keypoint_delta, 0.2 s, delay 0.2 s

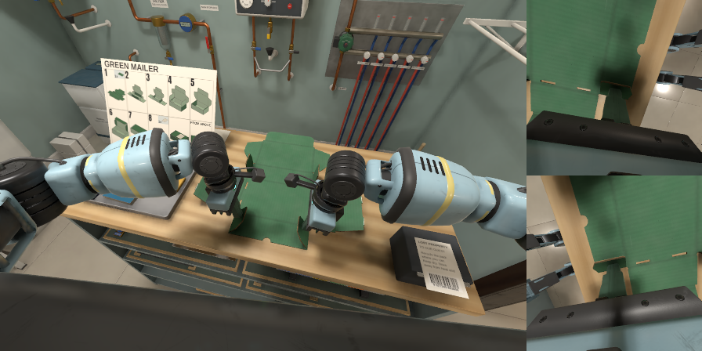R 113 502 270, -18 98 4, 22 0 98, 0. L -70 499 307, 18 98 -4, -22 0 -97, 0. Base. Head 6 49. Camera 1413, 0 75 66, 100 0 0

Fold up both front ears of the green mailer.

R477531507493500498495500507 L524530496504500496506499504 B500500500
